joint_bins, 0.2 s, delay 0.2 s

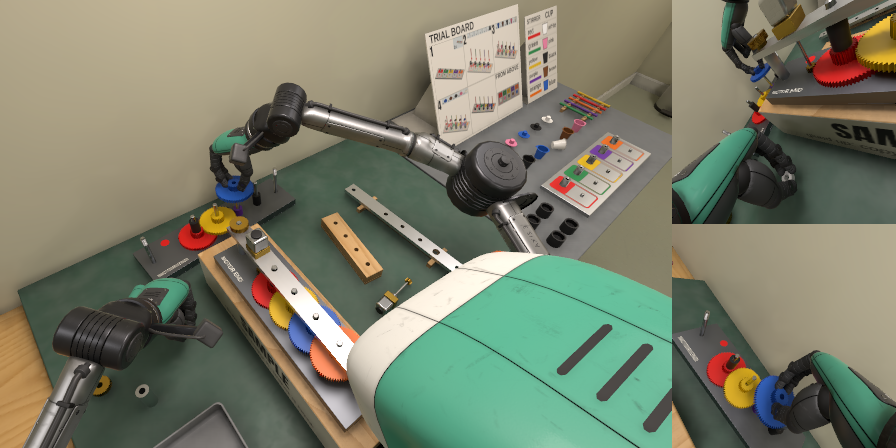R joints 128 22 -92 67 88 -64 23, 721 -26 112, 4 2 -100, 90 43 4, 17, tips 15 33 125, 24 64 126, 7 66 126, -10 42 58, -21 41 52. L joints 101 68 -65 120 85 -69 15, 540 173 41, 1 -1 -100, -79 61 -2, 8, tips 15 -32 125, 24 -51 126, 6 -58 126, -10 -42 58, -21 -41 53. Torso joints 84. Base. Camera 201 189 621, 48 -46 -75, -62 -78 8

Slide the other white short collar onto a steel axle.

128 128 128 128 128 128 128 4 128 128 128 128 128 128 128 128 128 128 128 128 128 128 128 131 125 131 121 132 123 124 0 128 128 128 128 128 128 128 128 128 128 128 128 128 128 128 128 128 128 128
